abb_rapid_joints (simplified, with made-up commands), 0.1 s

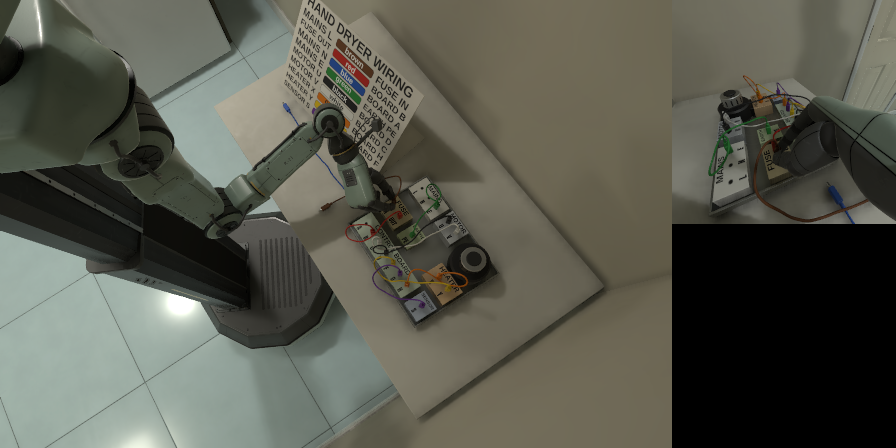R joints -30 -5 114 -53 -104 128, 500 17 960, 59 -12 -79, -20 -98 0, 0, tips 21 44 148, 22 68 151, 8 54 75, -13 52 67. Torso joints 750. Base. Camera 416 -348 2045, -5 28 -96, 99 -9 -8
MoveAbsJ [-30.0,-4.9,113.8,-52.8,-103.7,128.2], v10, fine, tool0;
g_MoveTo 0.0;
Set_thumb [20.9,44.1,148.5];
Set_index [21.5,68.1,150.8];
Set_middle [8.1,53.9,75.3];
Set_ring [-13.5,51.8,67.1];
Set_torso [750.1];
Set_base [0.0,0.0,0.0];

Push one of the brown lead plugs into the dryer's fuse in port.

MoveAbsJ [-29.8,-5.2,112.7,-52.1,-102.8,129.1], v80, fine, tool0;
g_MoveTo 0.6;
Set_thumb [23.9,74.1,135.5];
Set_index [27.5,36.1,135.8];
Set_middle [8.1,53.1,75.7];
Set_ring [-13.5,51.8,67.2];
